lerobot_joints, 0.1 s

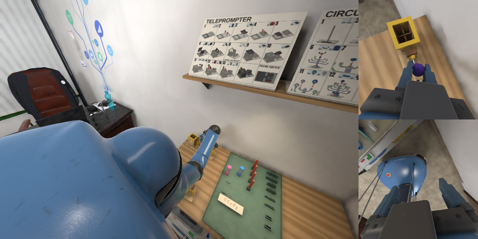R joints 0 -33 141 0 -109 0, 227 -215 848, 0 0 -100, 0 -100 0, 94. L joints 28 37 65 -23 -83 51, 600 595 903, 9 49 -87, 98 -17 1, 27. Torso joints 667. Base. Head 60 35. Camera 74 77 1610, 41 71 -57, 87 -50 0
{"right_j1.pos": -0.4, "right_j2.pos": -32.8, "right_j3.pos": 141.3, "right_j4.pos": 0.0, "right_j5.pos": -108.5, "right_j6.pos": 0.4, "right_grip.pos": 100, "left_j1.pos": 28.3, "left_j2.pos": 37.3, "left_j3.pos": 65.1, "left_j4.pos": -23.0, "left_j5.pos": -83.0, "left_j6.pos": 50.6, "left_grip.pos": 29, "t1.pos": 666.7, "forward.pos": 0.0, "left.pos": 0.0, "turn_left.pos": 0.0, "pan.pos": 60.1, "tilt.pos": 35.0}

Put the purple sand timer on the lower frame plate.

{"right_j1.pos": -0.4, "right_j2.pos": -32.8, "right_j3.pos": 141.3, "right_j4.pos": 0.0, "right_j5.pos": -108.5, "right_j6.pos": 0.3, "right_grip.pos": 100, "left_j1.pos": 28.3, "left_j2.pos": 37.2, "left_j3.pos": 64.5, "left_j4.pos": -23.0, "left_j5.pos": -82.3, "left_j6.pos": 50.9, "left_grip.pos": 28, "t1.pos": 666.7, "forward.pos": 0.0, "left.pos": 0.0, "turn_left.pos": 0.0, "pan.pos": 60.1, "tilt.pos": 35.0}
